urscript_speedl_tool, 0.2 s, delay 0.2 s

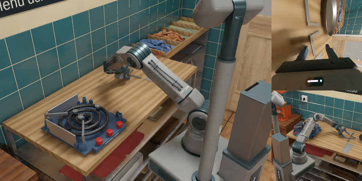R -37 800 1518, 48 52 71, 29 -86 43, 62. Base. Camera 845, 0 53 85, 100 0 0

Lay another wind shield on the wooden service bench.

speedl(in_tool([0.025, -0.030, -0.242, 0.29, 0.38, -0.27]), a=5)
rq_move(187)
set_base([0.000, 0.000, 0.00])
